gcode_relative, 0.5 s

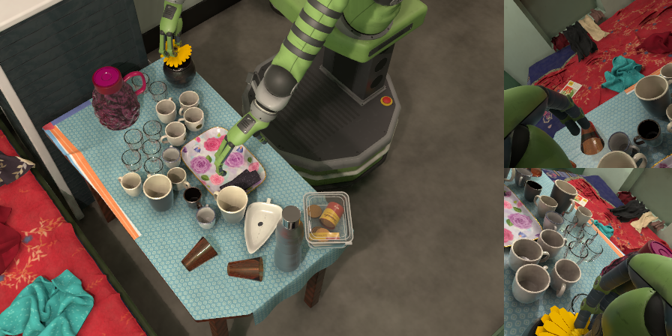R 513 -168 764, 0 -1 -100, 91 42 0, 27, tips 15 20 147, 24 62 144, 6 63 145. L 640 331 866, 0 0 -100, -100 0 0, 118, tips 15 27 141, 23 -110 144, 6 -110 144. Camera 1122 996 2116, -32 -42 -85, -78 63 -2

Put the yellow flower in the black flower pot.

T1 G91 G1 X1.3 Y4.7 Z-25.5 A0.4 B0.0 C-0.1 S12.2
